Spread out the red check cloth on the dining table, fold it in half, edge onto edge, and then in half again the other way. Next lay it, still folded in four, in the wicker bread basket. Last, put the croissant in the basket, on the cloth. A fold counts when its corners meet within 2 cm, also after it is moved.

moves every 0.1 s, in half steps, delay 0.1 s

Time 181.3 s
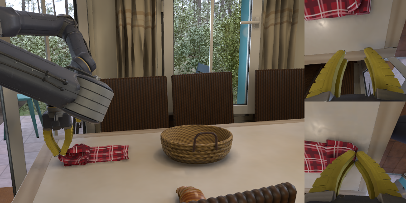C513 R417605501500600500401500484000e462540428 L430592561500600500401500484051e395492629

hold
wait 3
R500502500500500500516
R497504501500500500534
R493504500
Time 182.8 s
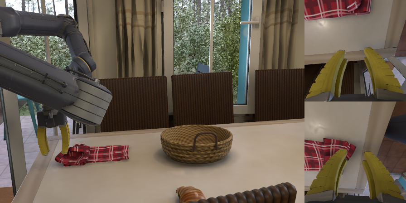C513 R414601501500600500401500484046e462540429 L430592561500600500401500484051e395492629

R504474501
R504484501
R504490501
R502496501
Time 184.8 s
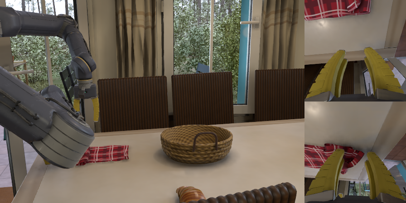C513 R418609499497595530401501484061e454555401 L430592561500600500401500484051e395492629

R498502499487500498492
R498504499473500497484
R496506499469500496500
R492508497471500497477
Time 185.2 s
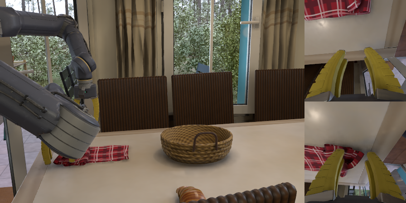C513 R418609499498598519401501484061e456553407 L430592562500600500401500484051e395492629

R491508496479500498500
R491508499488500499477
R491508499
R490506501
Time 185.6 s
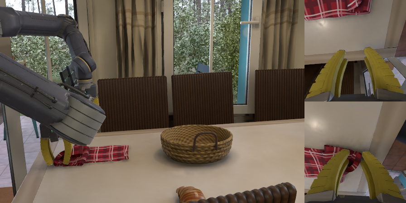C513 R416611498499600507401500484033e457550418 L430592561500600500401500484051e395492629

R492502502
R493500500
R496498499
hold
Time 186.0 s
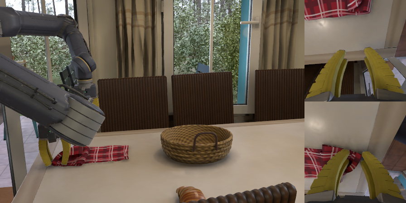C513 R415611498499600507401500484033e457550419 L430592561500600500401500484051e395492629

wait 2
R500500500500500500493
hold
R498498499
R496498499500500500504
hold
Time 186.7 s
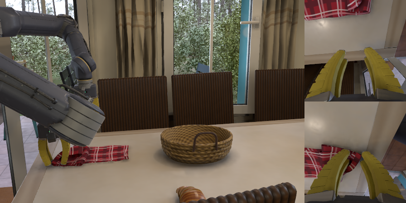C513 R414611498499600507401500484028e457550419 L430592561500600500401500484051e395492629

R496500499
hold
hold
hold
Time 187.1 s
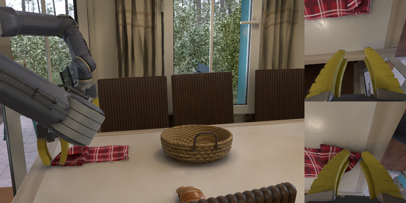C513 R413611498499600507401500484029e457550419 L430592561500600500401500484051e395492629

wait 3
R500500500500500500490
hold
R497500501
R496500499
R496500499
hold
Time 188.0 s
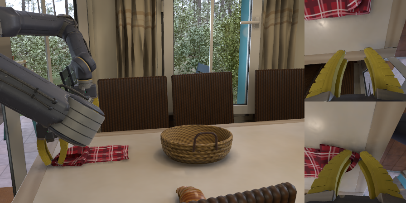C513 R413611498499600507401500484020e457551419 L430592561500600500401500484051e395492629

R498500499
hold
hold
hold
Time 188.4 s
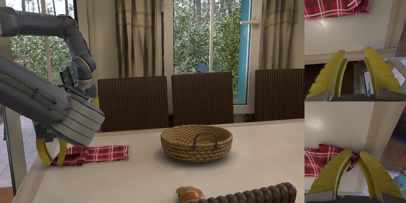C513 R413611498499600507401500484020e457551419 L430592561500600500401500484051e395492629

R497498501
R493498500
R491496499
R491496499
R496496499
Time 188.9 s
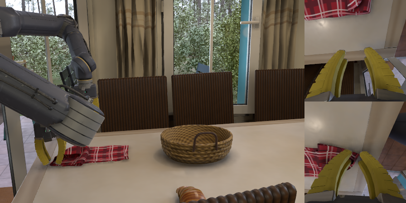C513 R411610498499600507401500484020e457551420 L430592561500600500401500484051e395492629

R497498501
hold
R500500500
R498498499
R498496499
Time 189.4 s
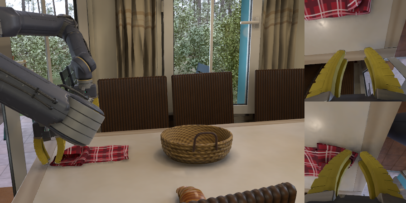C513 R411610498499600507401500484020e457551420 L430592561500600500401500484051e395492629

R497494501
R497494501
hold
hold
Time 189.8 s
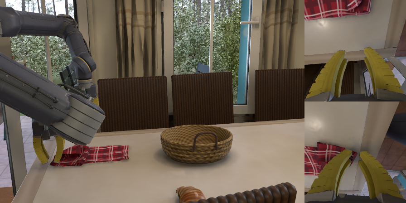C513 R410609498499600507401500484020e457550420 L430592561500600500401500484051e395492629

hold
R500488500500500500507
R500476500504500501509
R495472504518498505500
R489478505534494511500
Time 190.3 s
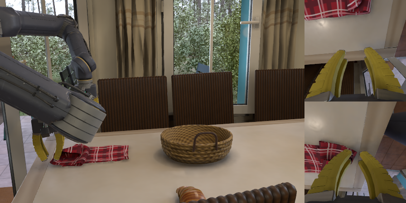C513 R410605498498599512401500484031e457550418 L430592561500600500401500484051e395492629

R483484503546492514500e474542391
R479490505553492514500e458550373
R478492507557492516500e424574362
R477492506558492517500e388592359
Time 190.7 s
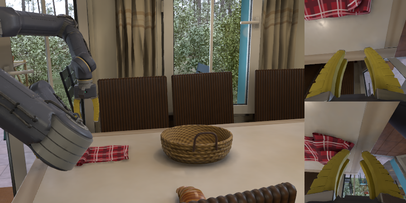C513 R406602499487588545403497477031e448561395 L430592561500600500401500484051e395492629

R478492504558492517500e365592368
R478494504556492514500e364576387
R483496503547494512500e394548417
R489496502535496509500e436522445
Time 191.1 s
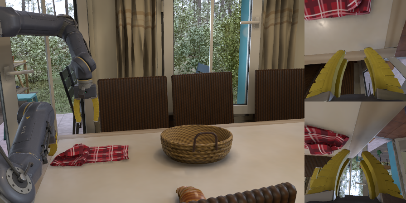C513 R402601500476567570404496471031e429573376 L430592561500600500401500484051e395492629

R496498502521498505500e470508470
Re489502488
hold
hold
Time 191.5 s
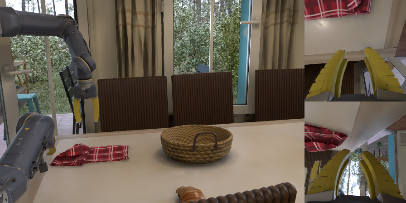C513 R401600501473557577405497469031e420576369 L430592561500600500401500484051e395492629

R509498508489500498507
R522496517477500492522
R539494528462498484500
R550494534452498482537e615450626
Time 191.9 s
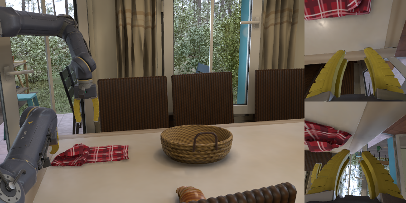C513 R404600503475566571405498469033e424576374 L430592561500600500401500484051e395492629

R556490538446498480500e627426648
R558490539444498479531e619408657
R556490538445498478500
R556490535447498479512
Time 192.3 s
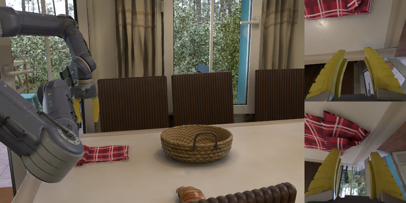C513 R417598511487592537405499468083e452558408 L430592561500600500401500484051e395492629

R546490529455498481500
R533492520466500487500
R517496511483500493500
R507498504
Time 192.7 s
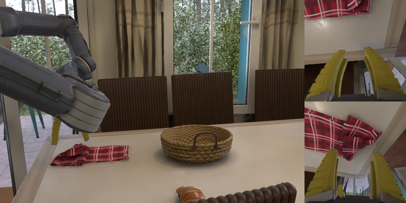C513 R424597515496599514405500468091e460545426 L430592561500600500401500484051e395492629

hold
hold
R491504484497504498490
R484510463494508498472
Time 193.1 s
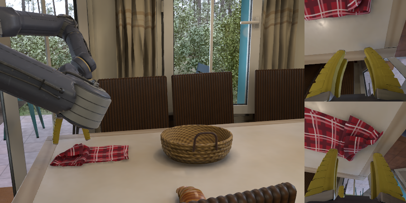C513 R424597515496599513405501469091e460543428 L430592561500600500401500484051e395492629

R474516439489512498500
R469520424487514498460
R464520418487516498460
R467524420487516498460
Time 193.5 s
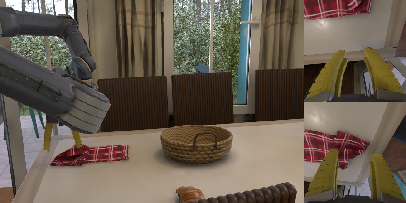C513 R418600500499600505402500478077e460545422 L430592561500600500401500484051e395492629

R475532440489512498464
R483540464492508497500
R491542484496504499500
R496536495e492514494
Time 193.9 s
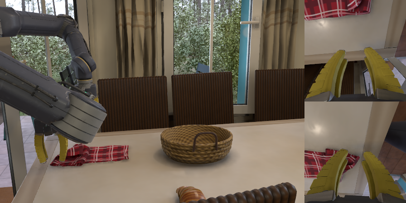C513 R414608492500600500401500484042e458550417 L430592561500600500401500484051e395492629

R500526500e495508497
R500516500e498502499
R498508499
R497502501
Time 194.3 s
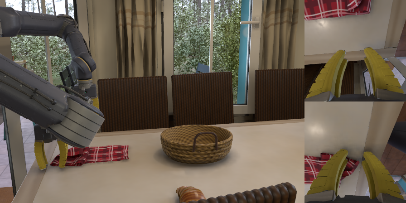C513 R413612492500600500401500484042e457551417 L430592561500600500401500484051e395492629

R494500501
R493500500
hold
hold
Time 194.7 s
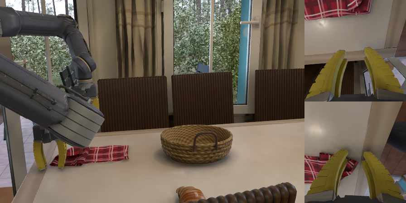C513 R412612492500600500401500484042e457551418 L430592561500600500401500484051e395492629

hold
R498500499
R496500499
R494498498
R494496498
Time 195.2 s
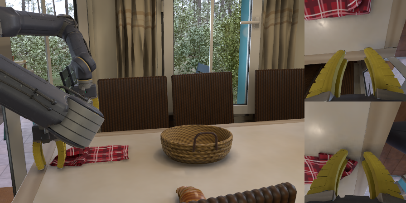C513 R412612491500600500401500484042e457551418 L430592561500600500401500484051e395492629

R496494499e504492505
R494494501e506492506
hold
hold
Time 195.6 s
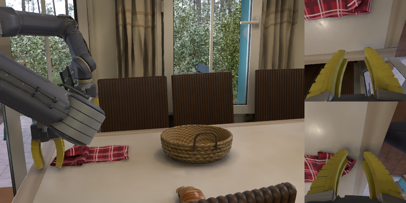C513 R411611491500600500401500484042e457550419 L430592561500600500401500484051e395492629

hold
R501488498
R504472501500500500491
R520462509500498500500
R539462517500496500476
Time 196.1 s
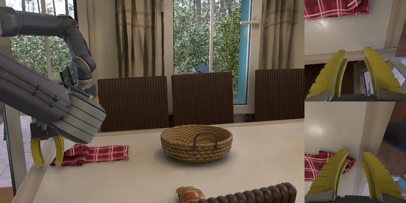C513 R411607491500600500401500484041e459547419 L430592561500600500401500484051e395492629

R561468524500496500500
R574478533500494500483
R580488542500494500500
R580494549500496500500
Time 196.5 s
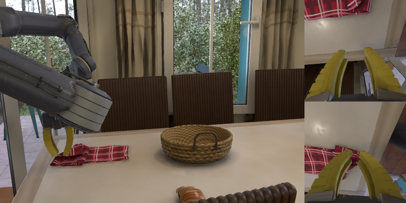C513 R424601497500600500402500480013e463540420 L430592561500600500401500484051e395492629

R579500555
R575508557
R559518552
R542528538
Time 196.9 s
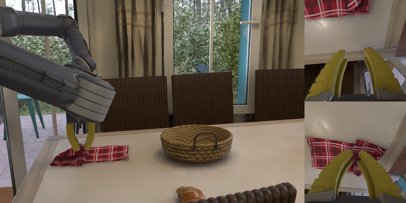C513 R440602508499600500402499479013e463538426 L430592561500600500401500484051e395492629

R515532524
R494532516
R476520515
R464506517
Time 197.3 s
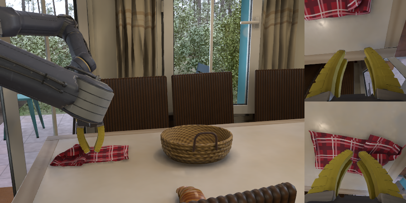C513 R442608513500600500402499480013e461541430 L430592561500600500401500484051e395492629

R458494520
R457490521
R454488525
R453486526
